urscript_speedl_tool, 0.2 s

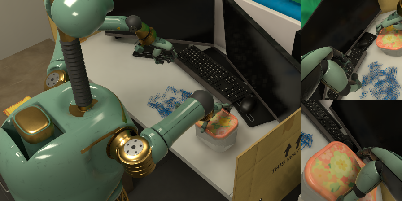R 153 1045 1039, 12 98 15, 76 -19 63, 81, tips 13 -23 97, 18 100 98, 3 100 99. L -13 881 1179, 0 100 0, -98 0 -20, 4, tips 15 -28 91, 15 -51 92, 6 -36 62. Camera 1888, -5 67 74, 100 8 0

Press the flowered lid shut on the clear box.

speedl(in_tool([0.000, 0.019, 0.016, 0.05, 0.01, 0.00]), a=5) # right
rq_move(0) # right
set_thumb([0.000, 0.000, 0.000]) # right
set_index([0.000, 0.000, 0.000]) # right
set_middle([0.000, 0.000, 0.000]) # right
speedl(in_tool([0.000, 0.000, 0.000, 0.00, 0.00, 0.00]), a=5) # left
rq_move(244) # left
set_thumb([0.000, 0.000, 0.000]) # left
set_index([0.000, 0.000, 0.000]) # left
set_middle([0.000, 0.000, 0.000]) # left
